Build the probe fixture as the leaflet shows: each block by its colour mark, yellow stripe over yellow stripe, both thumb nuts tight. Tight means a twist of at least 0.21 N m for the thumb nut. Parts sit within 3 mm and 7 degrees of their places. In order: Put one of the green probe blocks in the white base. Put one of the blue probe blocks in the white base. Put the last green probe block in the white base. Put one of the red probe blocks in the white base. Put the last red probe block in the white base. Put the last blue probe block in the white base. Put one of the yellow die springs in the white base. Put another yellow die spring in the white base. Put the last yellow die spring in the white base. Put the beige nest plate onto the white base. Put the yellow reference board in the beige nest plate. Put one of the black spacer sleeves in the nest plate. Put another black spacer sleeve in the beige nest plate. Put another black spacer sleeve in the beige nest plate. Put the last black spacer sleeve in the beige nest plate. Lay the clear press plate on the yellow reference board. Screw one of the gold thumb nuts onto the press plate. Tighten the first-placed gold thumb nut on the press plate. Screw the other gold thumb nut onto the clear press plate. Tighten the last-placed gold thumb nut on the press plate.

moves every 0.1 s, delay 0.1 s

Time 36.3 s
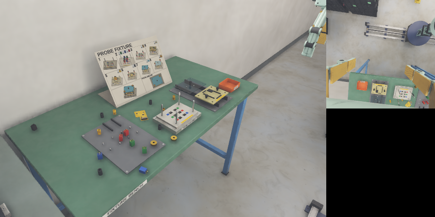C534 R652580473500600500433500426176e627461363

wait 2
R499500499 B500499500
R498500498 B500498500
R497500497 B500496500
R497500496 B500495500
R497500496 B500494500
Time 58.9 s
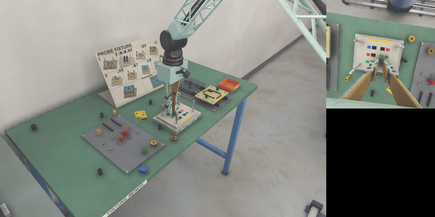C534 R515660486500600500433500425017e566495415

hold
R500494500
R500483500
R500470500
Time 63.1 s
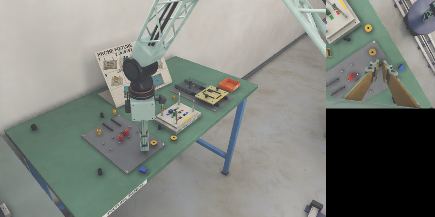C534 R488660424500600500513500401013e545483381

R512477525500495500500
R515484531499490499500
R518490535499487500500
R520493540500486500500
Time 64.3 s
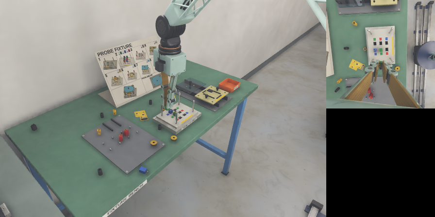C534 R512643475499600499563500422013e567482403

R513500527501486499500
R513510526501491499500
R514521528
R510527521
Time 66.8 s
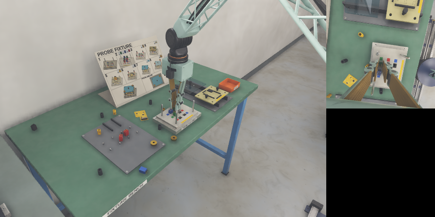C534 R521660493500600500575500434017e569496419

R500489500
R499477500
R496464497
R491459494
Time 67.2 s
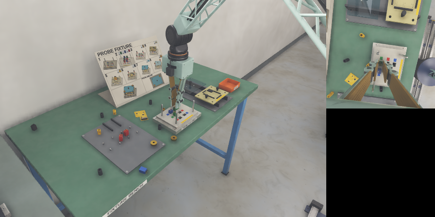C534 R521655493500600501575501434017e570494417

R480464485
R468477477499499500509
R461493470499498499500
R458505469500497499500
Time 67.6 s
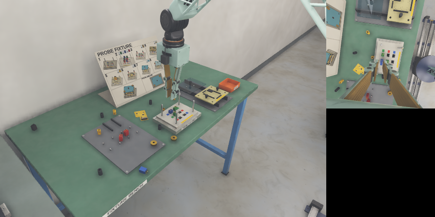C534 R513640486499600501575501434017e569486409

R458511469500497500500
R458511469499498501500
R458511469499498501500
R458511470499498501500
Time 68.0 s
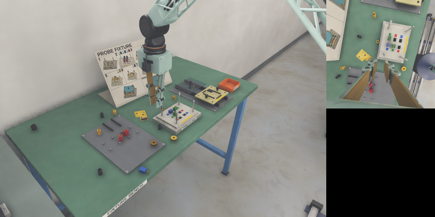C534 R495643473500600501577500437026e558488402

R458511470499498501500
R460510470500498501500
R462511471500498501500
R466510475499498501500
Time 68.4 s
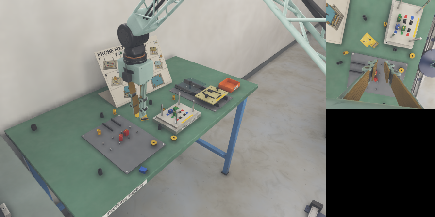C534 R477648459501600501579500439026e546493395

R475514482
R484518488
R492516494500500502500
R497511497
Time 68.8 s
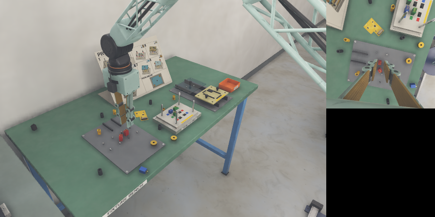C534 R466654451501600500580499440026e538498392

R500506500
hold
R500500500
hold
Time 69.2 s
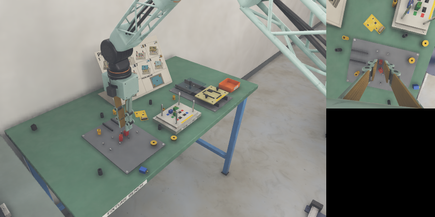C534 R465657450500600500580500440026e537499392

hold
hold
R500508500
R500515500500499500500
R500516501
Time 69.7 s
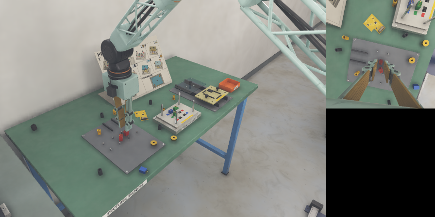C534 R465658450500600500580500440026e537500392

R500510500500499500474
R500504500
R500503500
hold
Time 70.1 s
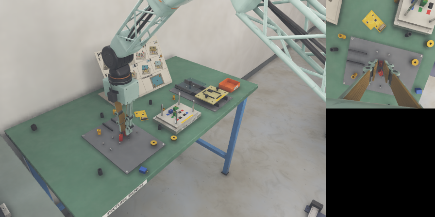C534 R465663450500600500581500442017e535503394

hold
hold
hold
R501489500
R504477502
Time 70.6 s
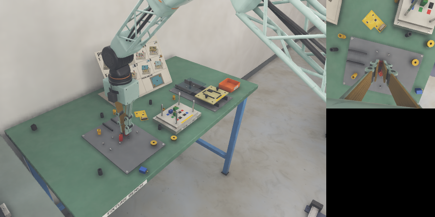C534 R465663450500600500581500442013e535503394

R517471506
R529474512499501500500
R539480516499502500500
R546484519499503499500
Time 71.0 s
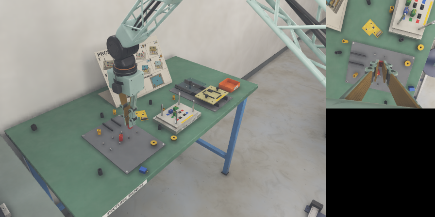C534 R471653453499600501581501441013e542494393

R547487520499503499500
R547487520
R547487519500502498500
R548488519500503498500
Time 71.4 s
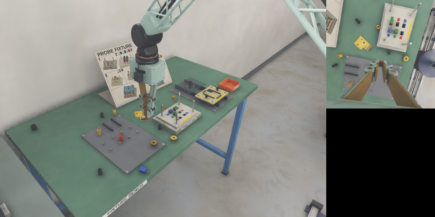C534 R491646461498600500579501438013e556486397

R547487520
R547488520500502498500
R547490519500503498500
R545496518500503498500
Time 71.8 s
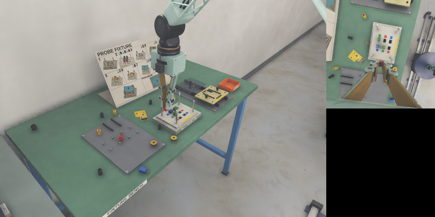C534 R512641470498600500576501436013e569479400

R532512514
R517529508
R505535503
R501529500501500499500
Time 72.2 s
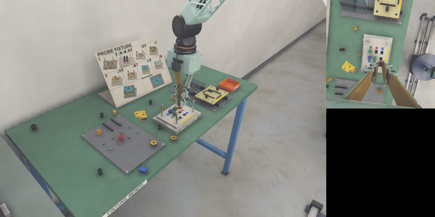C534 R526643476499600499575501433013e575480406

R499520500
R500513500
R500506499
R500501499
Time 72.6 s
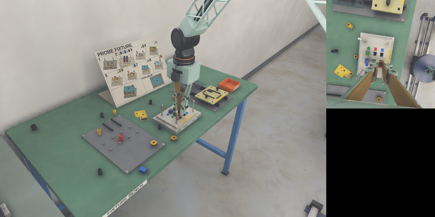C534 R526655476500600500575500434013e572485410

hold
hold
R500503500
R500506500
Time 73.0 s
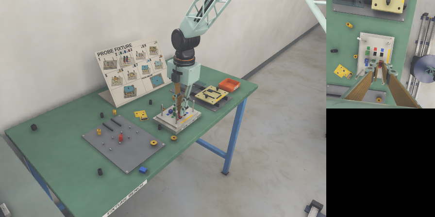C534 R526656476500600500575500434013e572485410

R500508500
R500507500
R499506500
R499506500
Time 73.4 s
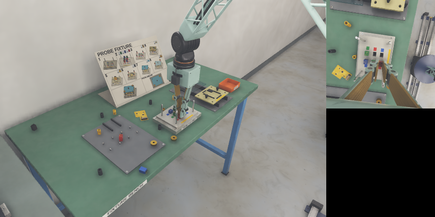C534 R526659476500600500575500433013e572486411

hold
hold
hold
hold
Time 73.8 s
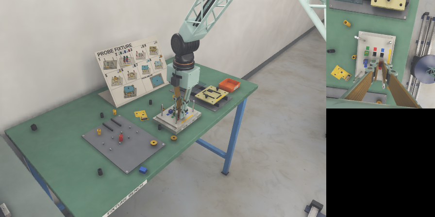C534 R526660476500600500575500434013e571487411

R500500500500500500515
R500500500500500500503
R500494500
R500485501
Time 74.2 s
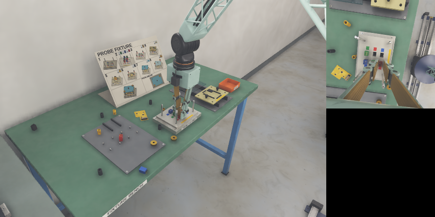C534 R526660476500600500575500434022e571487411

R499473500
R498461499
R492457496
R481460491
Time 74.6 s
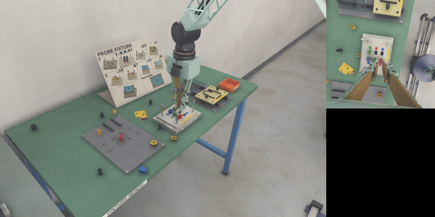C534 R526646476499600501575501433016e574481407

R474472487499503499514
R473487487499509499500
R473501486499514500500
R470508485499517500500
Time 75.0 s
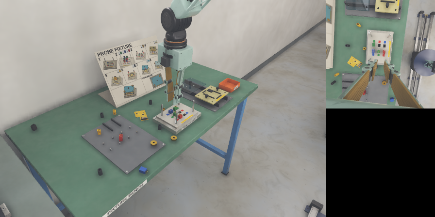C534 R517636471500600500571500429027e572476399

R465510482500517500500
R460512480500516501500
R457513478500515501500
R456514478500515501500
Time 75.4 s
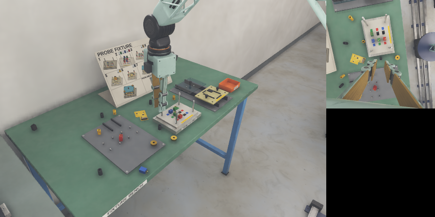C534 R502640463500600500550500414030e562480396

R456514477500516501500
R457513478500516501500
R456514478500515501500
R456514478500515502500
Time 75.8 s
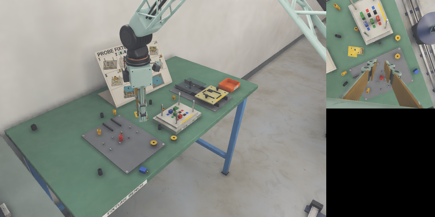C534 R483646453501600500528500404030e550487392

R461513480500514502500
R469510484500513502500
R475510488500511502500
R482511491500506502500
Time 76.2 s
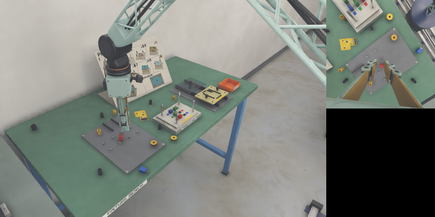C534 R465652444501600500504500400030e539494388

R488512494
R495511497
R499507499500500501500
hold
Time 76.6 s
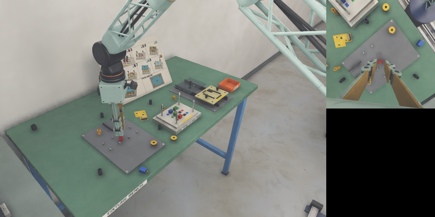C534 R460657442500600500501500400030e534498387

hold
hold
R500508501
R500515501
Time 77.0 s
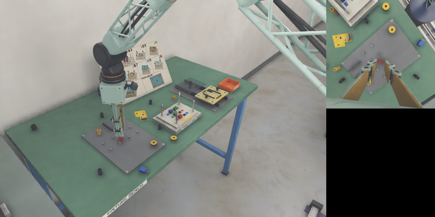C534 R460657442500600500501500400030e534498387

R500516501
R501510500500499500477
R500504500
R500502500
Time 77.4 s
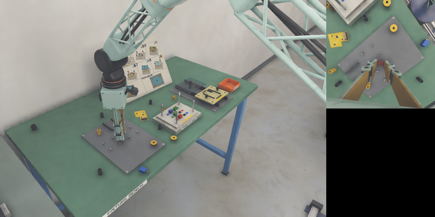C534 R460663442500600500502500400025e533501389

R500501500
hold
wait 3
R502489501
R505478504
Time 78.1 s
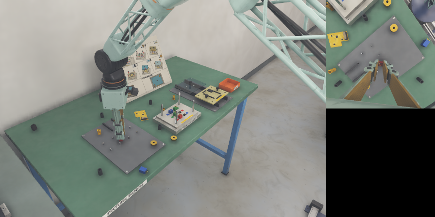C534 R460663442500600500502500400017e533502389

R514471509500501500500
R522475515499504500500
R527481518499509500500
R530487520499513500500
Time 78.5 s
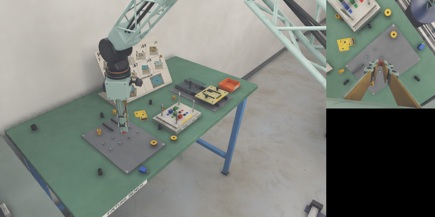C534 R466653446499600501499501400017e539494389

R534490523500514499500
R540488526500514498500
R542487528500514499500
R543486529500514499500
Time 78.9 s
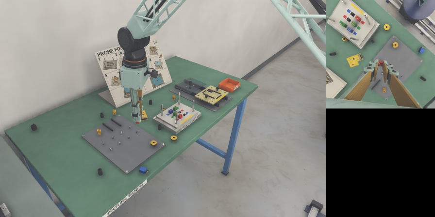C534 R481647456499600500479500402017e549488394

R543487529500513499500
R543487529500513498500
R543487529500514498500
R541488528500514499500
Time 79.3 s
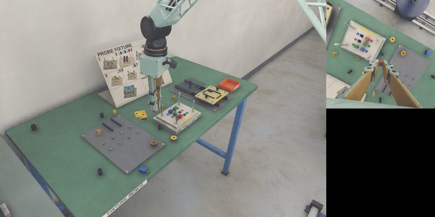C534 R499641468498600500459499409017e562483399

R536490524500515499500
R531493521500515499500
R530500520500512498500
R530509520500508498500
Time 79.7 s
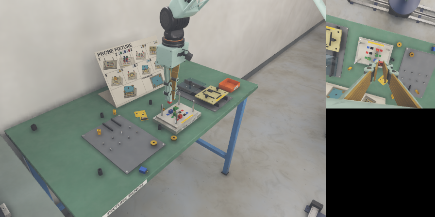C534 R515637479498600500440499420017e572480404

R525523517501505499500
R517532512
R508534506
R502529502
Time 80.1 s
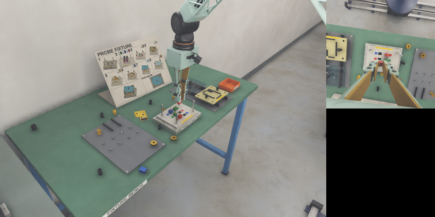C534 R526645487499600499433499426017e576485412

R500520500
R500513499
R500506499
hold
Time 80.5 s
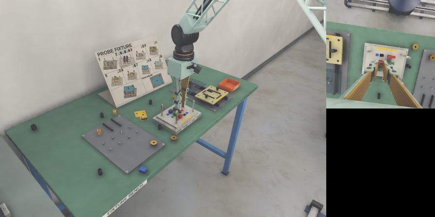C534 R527655487500600500433500426017e573490415

hold
hold
R499504500
R499508500
R500510500
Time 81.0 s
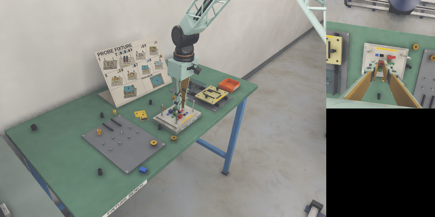C534 R527656487500600500433500426017e573490415

R500509499
R500506500
R500502500
hold
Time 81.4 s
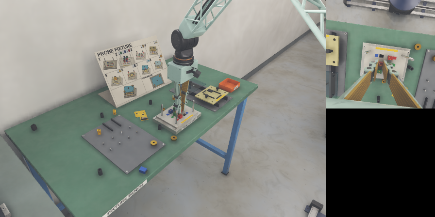C534 R526660487500600500433500426017e572492417

hold
R500500500499500500514
R500500500499500500503
R500498500500500500500
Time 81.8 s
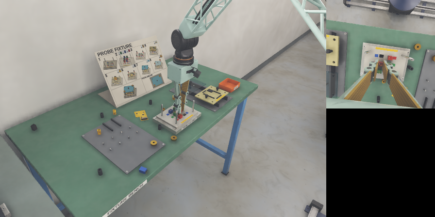C534 R526660487500600500433499426017e572492417

R500488500502500501500
R499476499503500502500
R498463495506500503500
R495457489510499505505
